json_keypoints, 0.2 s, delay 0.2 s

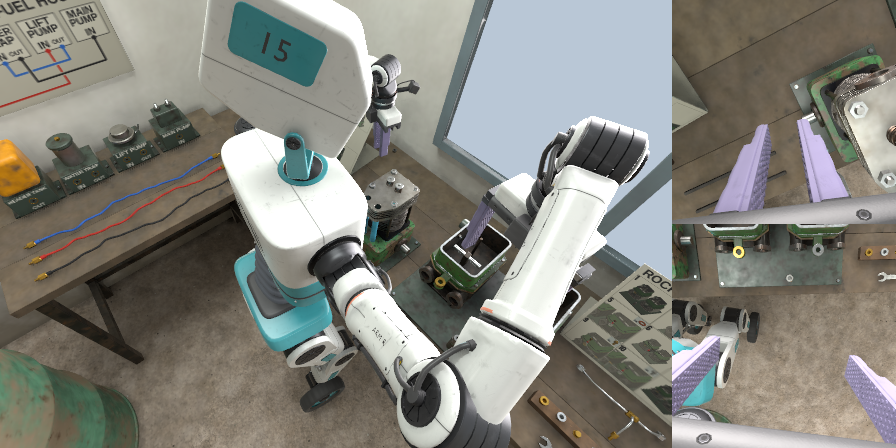R 247 -365 536, 0 0 -100, 0 -100 0, 128. L 407 178 307, 7 -1 -100, -13 -99 0, 28. Base. Camera -118 -462 1036, 29 51 -81, 87 -49 1
{"right": {"points": [246.5, -364.9, 656.0, 246.5, -290.8, 536.0, 246.6, -438.8, 535.9]}, "left": {"points": [397.9, 179.1, 427.1, 403.7, 154.4, 307.4, 410.1, 201.8, 307.5]}, "base": [0.0, 0.0, 0.000]}

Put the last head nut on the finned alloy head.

{"right": {"points": [246.6, -365.0, 655.8, 246.6, -291.0, 535.8, 246.6, -439.0, 535.8]}, "left": {"points": [446.3, 220.5, 394.5, 467.4, 201.7, 275.4, 460.4, 249.0, 276.3]}, "base": [-0.2, 0.0, 0.000]}
